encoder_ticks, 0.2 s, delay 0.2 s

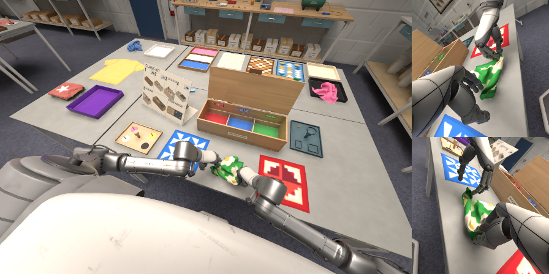R joints 14 40 -69 124 4 -59 38, 391 -66 31, 0 0 -100, 71 70 0, 0, tips 17 40 136, 24 54 136, 7 54 137, -12 51 131. L joints 16 48 -66 128 16 -54 27, 402 107 54, 0 0 -100, -60 80 0, 55, tips 13 -16 134, 25 -86 136, 7 -87 136, -11 -87 131. Torso joints 855. Base. Head 20 54. Camera 122 25 744, 54 20 -82, 34 -94 0
2207,2501,1258,3455,2094,1382,2482,0,17,40,136,24,54,136,7,54,137,-12,51,131,2226,2591,1303,3503,2231,1436,2355,55,13,-16,134,25,-86,136,7,-87,136,-11,-87,131,855,0,0,2048,2277,2668

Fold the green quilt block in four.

2207,2501,1258,3454,2095,1382,2482,0,20,64,127,22,43,131,6,46,133,-12,52,131,2333,2661,1269,3530,2384,1486,2266,59,13,-13,134,25,-88,136,7,-89,136,-11,-89,131,855,0,0,2048,2277,2668
